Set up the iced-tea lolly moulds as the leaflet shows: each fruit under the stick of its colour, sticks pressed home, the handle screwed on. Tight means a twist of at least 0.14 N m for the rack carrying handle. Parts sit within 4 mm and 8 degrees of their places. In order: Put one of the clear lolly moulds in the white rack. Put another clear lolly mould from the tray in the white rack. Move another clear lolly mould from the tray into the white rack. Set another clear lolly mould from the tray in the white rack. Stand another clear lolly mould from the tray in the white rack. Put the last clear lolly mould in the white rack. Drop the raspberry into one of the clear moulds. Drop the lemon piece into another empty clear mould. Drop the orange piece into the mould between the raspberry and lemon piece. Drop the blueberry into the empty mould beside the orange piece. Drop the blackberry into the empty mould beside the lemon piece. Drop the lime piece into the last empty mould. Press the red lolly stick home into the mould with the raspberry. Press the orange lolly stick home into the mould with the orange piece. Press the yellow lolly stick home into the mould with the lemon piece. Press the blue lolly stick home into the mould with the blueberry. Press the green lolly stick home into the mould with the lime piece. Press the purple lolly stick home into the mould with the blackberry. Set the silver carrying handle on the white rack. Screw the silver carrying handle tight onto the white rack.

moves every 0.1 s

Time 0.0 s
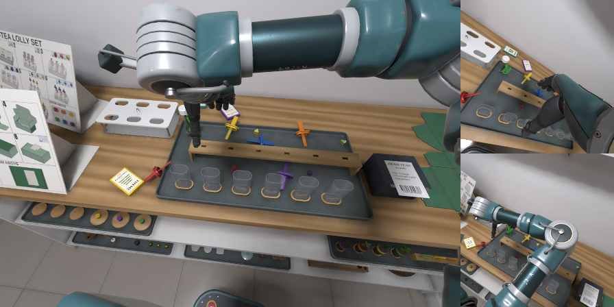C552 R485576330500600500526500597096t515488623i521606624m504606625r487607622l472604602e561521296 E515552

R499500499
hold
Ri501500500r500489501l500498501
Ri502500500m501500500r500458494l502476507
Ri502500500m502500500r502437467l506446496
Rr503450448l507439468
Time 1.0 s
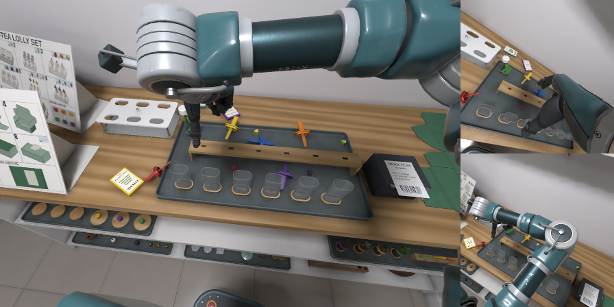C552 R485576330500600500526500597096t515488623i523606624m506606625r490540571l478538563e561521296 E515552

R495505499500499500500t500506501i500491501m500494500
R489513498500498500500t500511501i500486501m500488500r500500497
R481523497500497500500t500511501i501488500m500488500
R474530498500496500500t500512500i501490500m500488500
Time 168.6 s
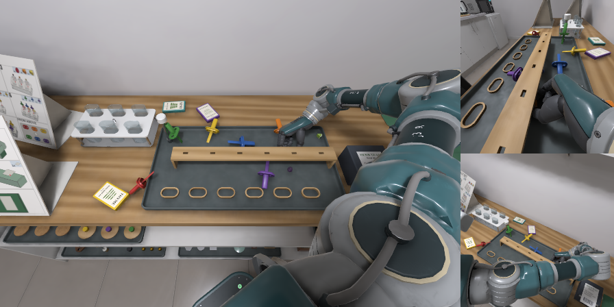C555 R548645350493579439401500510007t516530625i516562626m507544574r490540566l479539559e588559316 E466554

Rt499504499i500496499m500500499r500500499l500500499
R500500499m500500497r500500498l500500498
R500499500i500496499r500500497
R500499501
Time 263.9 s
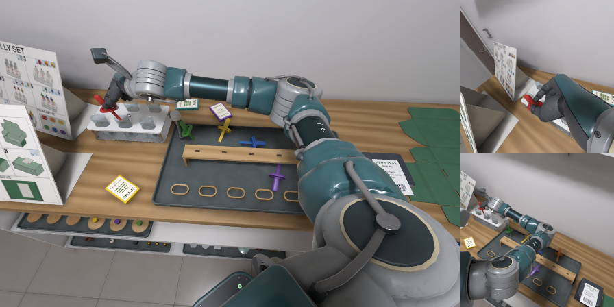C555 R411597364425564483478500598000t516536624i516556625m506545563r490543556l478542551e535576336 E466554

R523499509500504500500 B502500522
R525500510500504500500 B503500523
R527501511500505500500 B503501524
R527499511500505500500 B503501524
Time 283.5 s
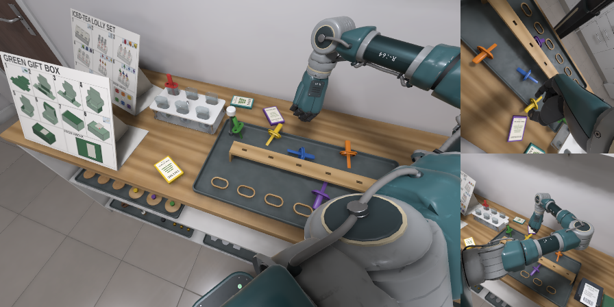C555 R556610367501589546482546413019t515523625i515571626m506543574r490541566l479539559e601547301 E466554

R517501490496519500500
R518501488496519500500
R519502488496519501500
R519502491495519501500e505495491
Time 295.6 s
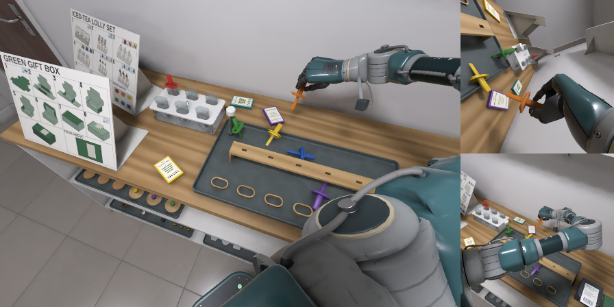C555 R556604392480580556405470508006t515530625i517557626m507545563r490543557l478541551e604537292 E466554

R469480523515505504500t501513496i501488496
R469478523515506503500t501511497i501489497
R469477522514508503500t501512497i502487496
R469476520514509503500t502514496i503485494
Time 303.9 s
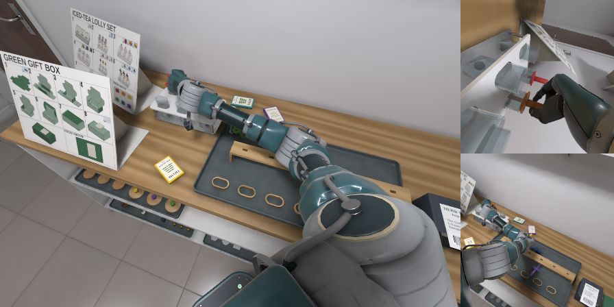C555 R459618412525544586405495531006t515530625i517557626m507545564r490543557l478541551e541602323 E466554

hold
hold
hold
hold
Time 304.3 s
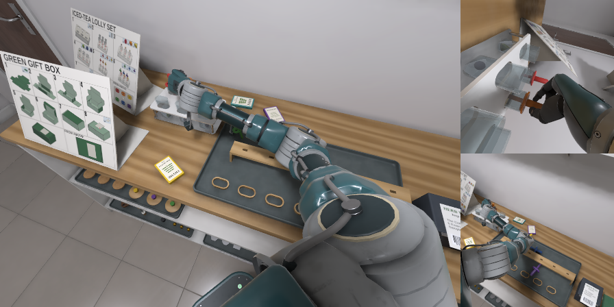C555 R459618412525545586405495531006t515530625i517557626m507545564r490543557l478541551e541602323 E466554

hold
hold
hold
hold
R500499499
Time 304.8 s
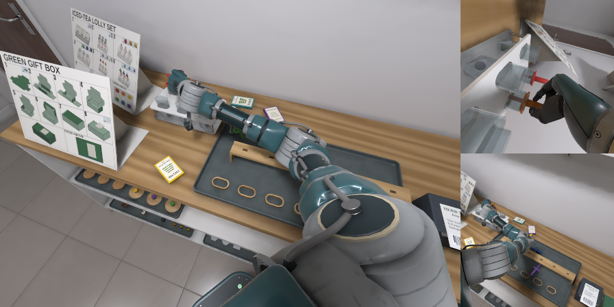C555 R459618412525545586405495531006t515530625i517557626m507545564r490543557l478541551e541602323 E466554

R501500499
R501501499
hold
Rt503511497i501491497
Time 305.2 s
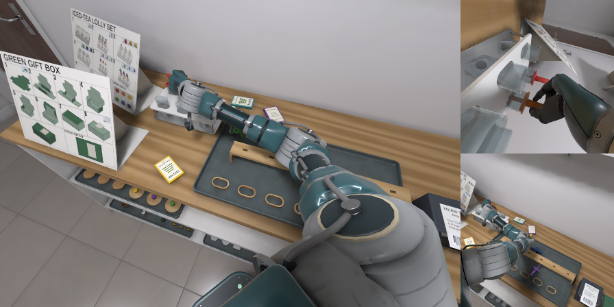C555 R460618412525544586405495531006t515530625i517557626m507545564r490543557l478541551e542602323 E466554

R500500498
hold
hold
hold
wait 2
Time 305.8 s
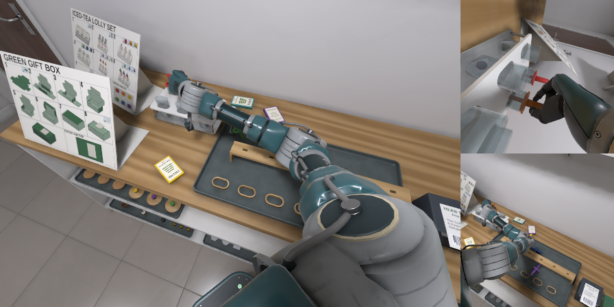C555 R460618412525544586405495531006t515530624i516558626m507545564r490543557l478541551e542602323 E466554

R500501498
hold
R500502498i501490497
R500503499t503512497i501488496
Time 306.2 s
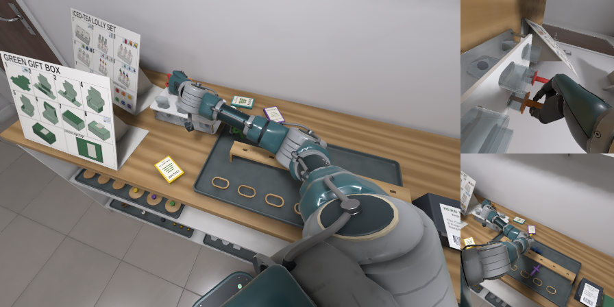C555 R460619412525544586405495531006t515531624i516558626m507545564r490543557l478541551e542602323 E466554

R500503499t504514496i502486495r500500499
R500503499t505516495i503484494m500501499
Rt505517495i503483494
R500504499t505519494i503482493
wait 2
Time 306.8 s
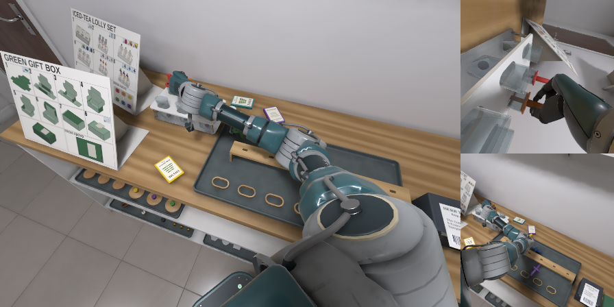C554 R460619413525544586405495531005t514531624i516557626m507545563r490543556l478541551e541602323 E466554

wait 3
R499502499
R499500499
R499498499
R499497500
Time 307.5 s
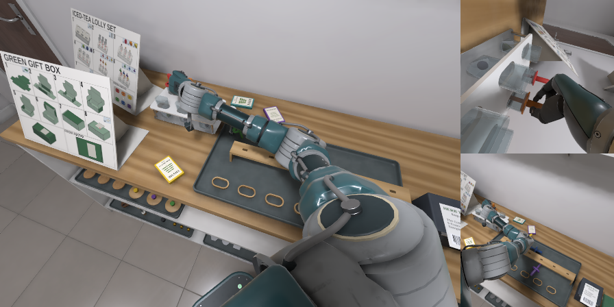C555 R460619412525544586405495531005t515531624i516557626m507545563r490543556l478541551e541602323 E466554

R500496500
R500495499
R499495497t504514496i502488496l500501499
Rt503509498i501492498
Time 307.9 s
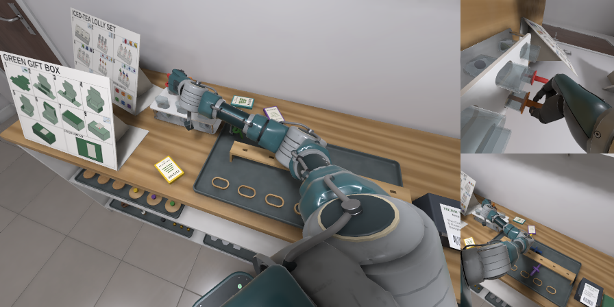C555 R460618412525545586405495531006t515531624i516557626m507545563r490543556l478542551e541602323 E466554

hold
Rm500499501l500499501
hold
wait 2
R500500498
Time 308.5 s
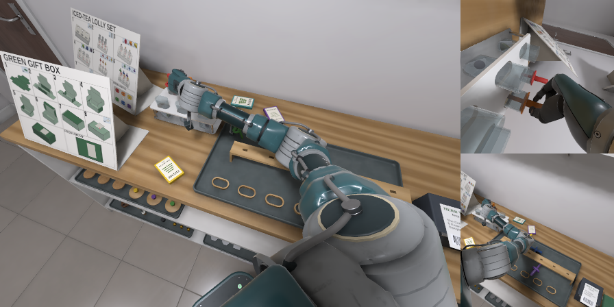C555 R460617412525545586405495531005t516531625i516557626m507544563r490543556l478541551e541602323 E466554

R500501498501500500500
R500502498
R500502497501500499500
R500501497501500499500t501510498r500500501
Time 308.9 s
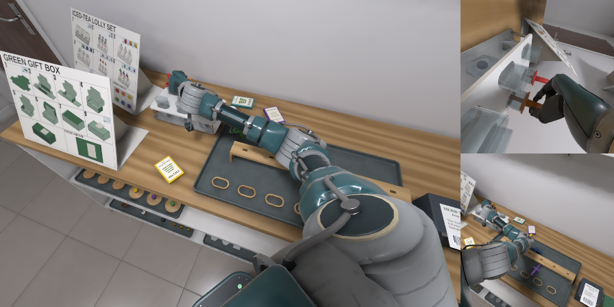C555 R460618412526543586405495531005t516531625i516558626m507544563r490543556l478541551e542602322 E466554

hold
R500501498501500500500
hold
Ri502490496
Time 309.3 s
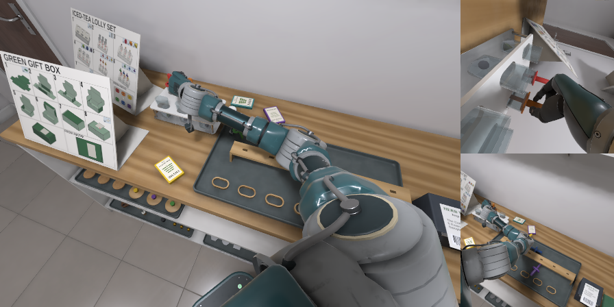C555 R460619412526542587405495531005t515531625i516558626m507545564r490543557l478541551e542603322 E466554

Rt502508498i502491497l501500500
hold
Rt501506498i501493498m500500501
Rt500502499i500498499m500500501l499500500
Rt500499500i499500500m500500499
Rt500499500i499501500m500500499
Rt501498500i500502500
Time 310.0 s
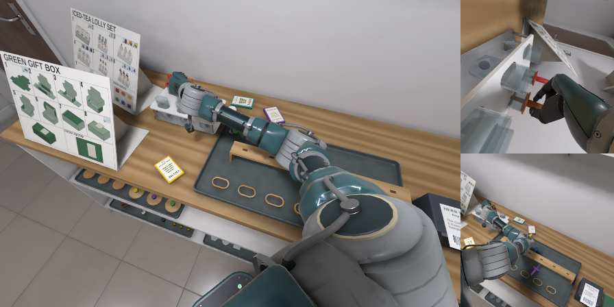C555 R460619412526543587405495531007t514530625i516559626m507545563r490543557l477541552e542603322 E466554

Rt501497500i500503500l501500500
Rt500495500i499507499m500500502r500499501l501500501
Rt500491500i499511499m500499505r500498504
Ri500511500m500499504r500500504l501498505
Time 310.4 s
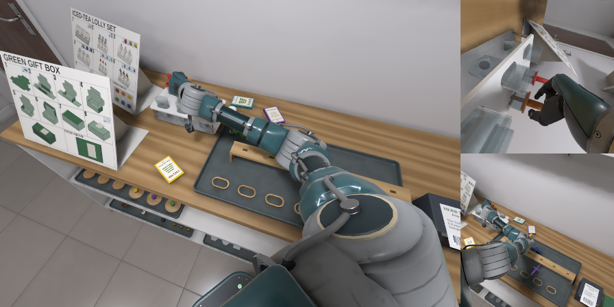C555 R460619412526543587405495531018t515523625i515568625m507544567r490541559l478541553e542603322 E466554

Rt500497500i500507500m500498505r500500504l500499504
Rm499500506r500500503
Rl500500502
Rm500501503r500500502
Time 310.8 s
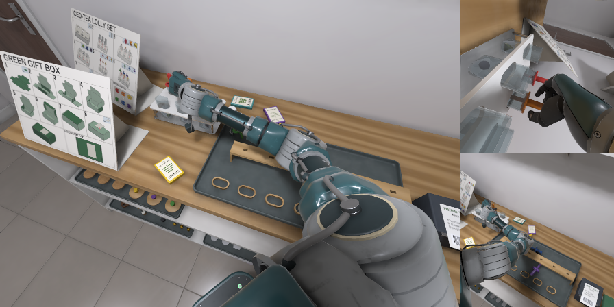C555 R460619412526542587405495531022t515521625i515573626m506543573r490542563l478540557e542603322 E466554

Rm500500502r500500502l501500502
Rm500500501
Rr500499501l500500501
Rr500499501l500500501
R499497497t500502500i500497500r500499501l500499501
R497491490t500506499i500495499
